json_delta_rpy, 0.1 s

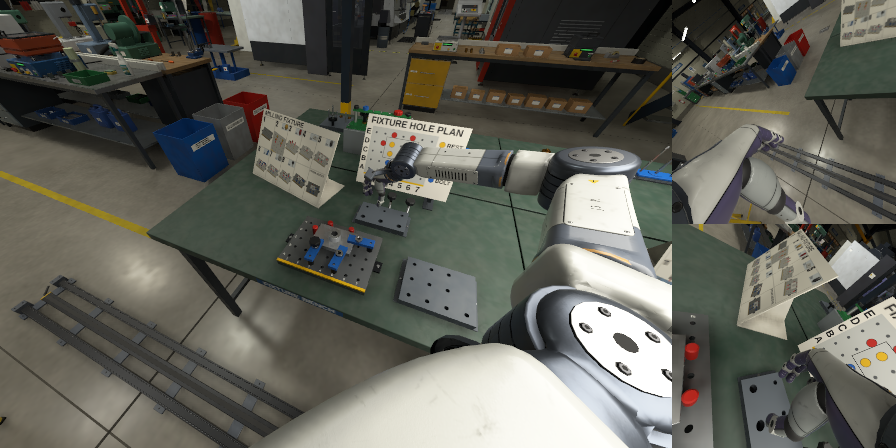R 597 -437 988, -1 0 -100, 100 -7 -1, 53, tips 15 13 124, 24 80 125, 7 81 125, -10 40 66, -22 39 60. L 412 464 1216, 0 0 -100, -100 0 0, 96, tips 15 12 123, 21 -106 124, 4 -106 125, -13 -107 122, -28 -104 102. Base. Head -28 47. Camera 121 -37 1495, 61 -32 -73, -47 -88 0

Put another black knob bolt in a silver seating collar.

{"right": {"position": {"x": 4.5, "y": -20.1, "z": 0.2}, "rotation": {"roll": -0.1, "pitch": -0.1, "yaw": 3.9}}}
